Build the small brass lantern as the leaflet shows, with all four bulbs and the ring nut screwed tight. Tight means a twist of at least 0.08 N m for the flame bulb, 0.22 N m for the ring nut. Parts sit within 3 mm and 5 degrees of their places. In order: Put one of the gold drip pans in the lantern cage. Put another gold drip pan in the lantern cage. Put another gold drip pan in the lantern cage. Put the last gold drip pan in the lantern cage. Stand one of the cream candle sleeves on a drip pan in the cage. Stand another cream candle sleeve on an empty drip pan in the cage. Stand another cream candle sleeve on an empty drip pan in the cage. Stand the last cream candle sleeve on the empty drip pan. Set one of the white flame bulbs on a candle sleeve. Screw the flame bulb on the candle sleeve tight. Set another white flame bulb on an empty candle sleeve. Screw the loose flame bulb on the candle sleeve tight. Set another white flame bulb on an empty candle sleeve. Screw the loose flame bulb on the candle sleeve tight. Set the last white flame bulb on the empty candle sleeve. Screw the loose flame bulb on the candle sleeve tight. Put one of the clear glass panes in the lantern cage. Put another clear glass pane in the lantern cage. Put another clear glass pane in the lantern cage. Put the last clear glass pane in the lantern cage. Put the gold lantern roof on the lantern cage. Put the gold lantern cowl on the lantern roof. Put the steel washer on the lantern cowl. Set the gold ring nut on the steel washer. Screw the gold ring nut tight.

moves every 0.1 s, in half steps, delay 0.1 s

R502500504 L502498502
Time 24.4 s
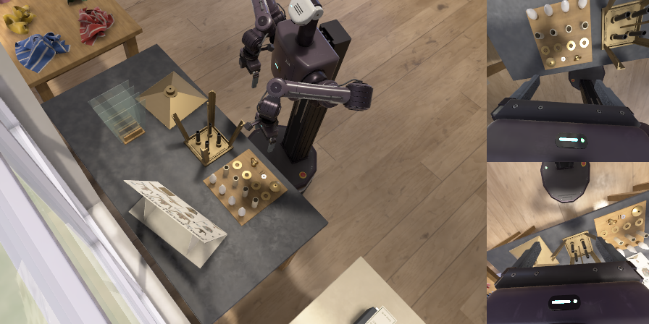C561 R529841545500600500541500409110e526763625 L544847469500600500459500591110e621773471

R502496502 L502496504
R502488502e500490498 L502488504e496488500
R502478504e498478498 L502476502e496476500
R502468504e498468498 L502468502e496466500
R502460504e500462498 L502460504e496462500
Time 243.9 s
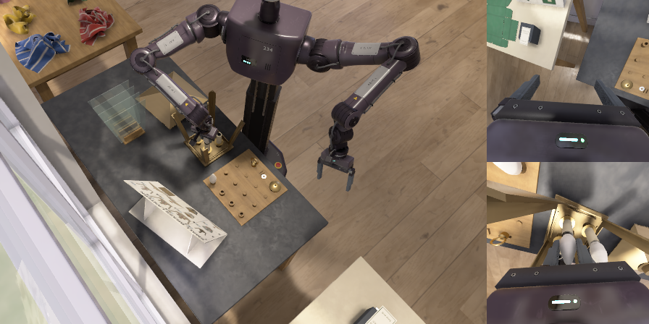C561 R485897497511598515420500560031e423795524 L607833413507588454424535556110e652740493

R504500502500590500500
R504500502500564500515
R502500502500538498509
R504500502500512498500
R504500502500470500500
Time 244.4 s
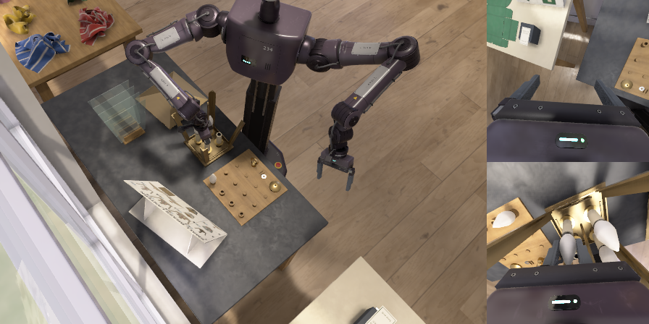C561 R485897497518598507462500592044e419796532 L607833413507588454424535556110e652740492

R500500502500430500500
R498498502500404500500
R498498504500390500500e531482435
R498498502500386500500
R498500502500384502500
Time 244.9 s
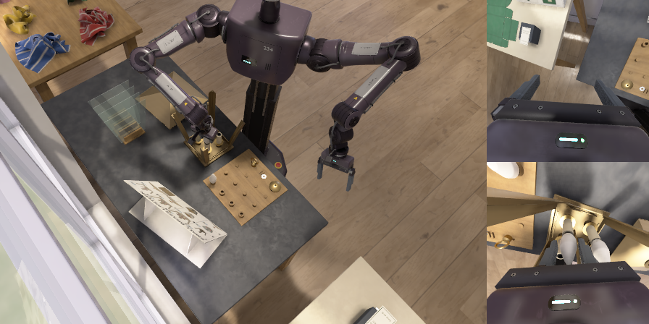C561 R485897497505598518404500527040e426793518 L608833413507588454424535555110e652740492

R500500504500386500500
R500498504498390500500
R498498504498410500500
R498498502500434500488e519482474
R498500502500462500500
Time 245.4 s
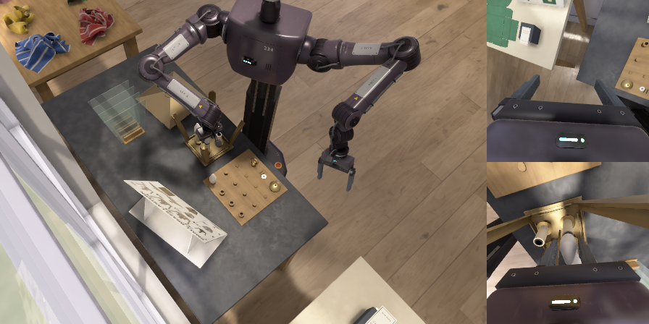C561 R485897497488598515421500439040e434789507 L608833413506588454424535556110e652740492

R498500502500488500500
R500500504500530500500
R500500504500570500500
R500500504500596500500
R502500504500610500495
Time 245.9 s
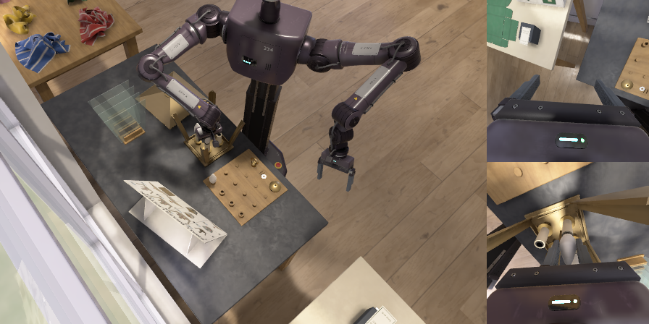C561 R485897497495598518403500475031e431791511 L608833413507588454424535556110e652740492

R502500504500614500500
R502500504500614500500e467512553
R502500502500614500500
R502500502500610500500
R502500502500590500500
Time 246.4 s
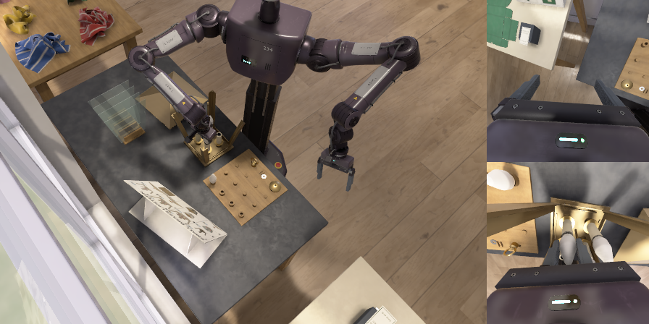C561 R485897497514598512434500575031e422796527 L607833413506588454424535556110e652740492

R502500502500566500514
R502500502500538500509
hold
R502500502500470500500e506492479
R502500502500428500500
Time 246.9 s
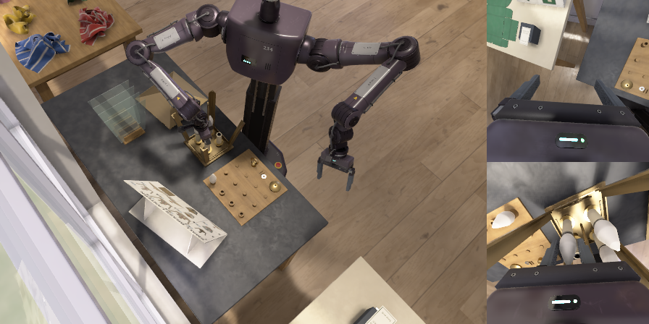C561 R485897497517598509453500588045e420796531 L608833413507588454424535555110e652740492

R500498502500402500500
R498498504500390500500
R498498502500386500500e532484437
R498500504500386500500
R498498504500386500500
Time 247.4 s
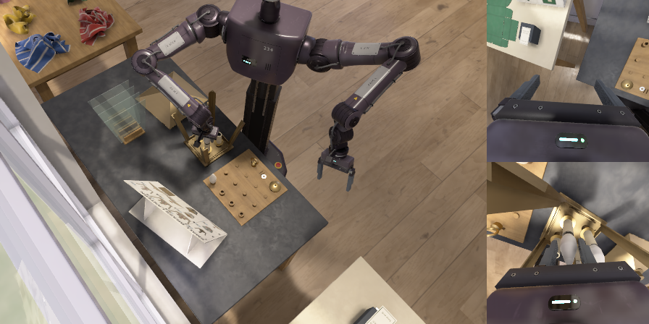C561 R485897497501598519400500504040e428793515 L608833413507588454424535556110e652740492

R498498502500390500500
R498500504500410500500e530480461
R500500502498436500488
R498498502498462500500
R498498504500482500500
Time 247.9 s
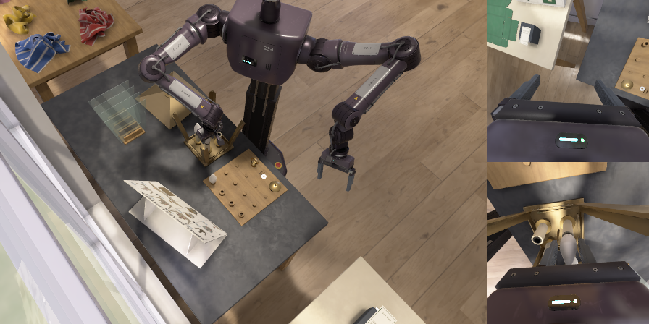C561 R485897497488598514424500435036e435789507 L608833413506588454424535556110e652740492

R498500504500492500500
R500500504
hold
R500500504500500500495
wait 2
R500500504500538500500
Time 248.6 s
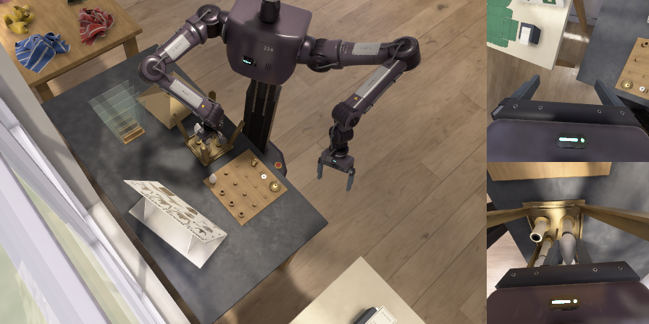C561 R485897497487598514426500432031e435789506 L608833413507588454424535556110e652740492

R500500504500578500500
R500500504500598500500
R502500504500608500500
R502500504500614500500
R502500504500616498500
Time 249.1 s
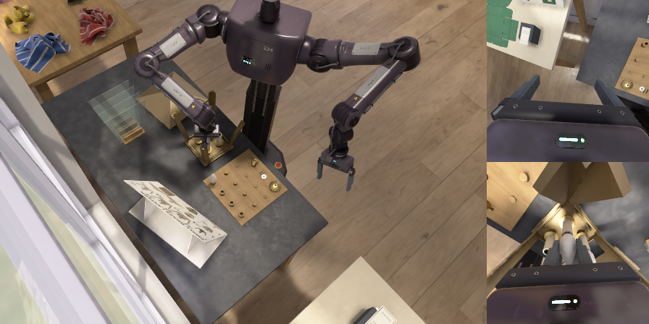C561 R485897497503598519402500519031e427794517 L608833413507588454424535556110e652740492

R502500504500614500500e468512557
R502500502500610500500
R502500502500590500500
R502500502500564500515
R502500502500538500509
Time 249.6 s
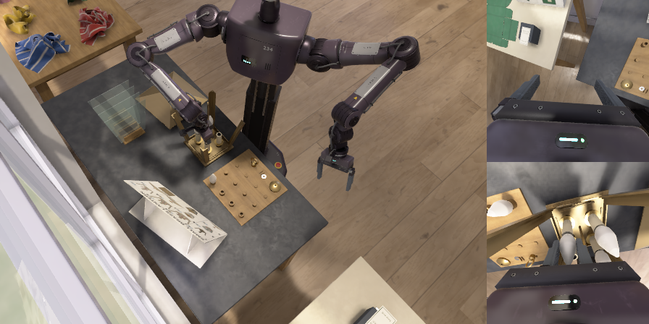C561 R485897497517598508456500590031e420797532 L607833413506588454424535556110e652740492

hold
R502500502500470500500e506492479
R502500502500428500500
R500500502500402500500
R500500502500390500500
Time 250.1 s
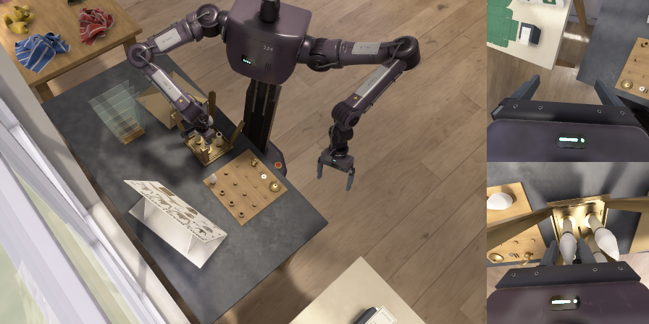C561 R485898497512598514424500565040e423795525 L608833413507588454424535555110e652740492

R500498502500386500500e533480435
R498498504500386500500
R496498504500386500500
R498498502500390500500
R500498502500410500500
